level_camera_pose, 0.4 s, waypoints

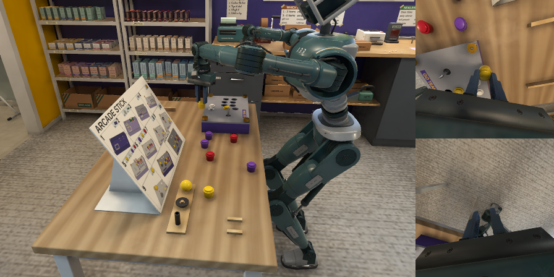R 224 450 1627, 0 100 0, 85 0 53, 25. L -26 450 1144, 0 100 0, -86 0 51, 23. Base. Camera 572, 0 49 87, 100 0 0
R556612657500600500585500553025 L494613536500600500414500551023 B500500500

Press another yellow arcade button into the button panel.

L515613564500600500414500551000
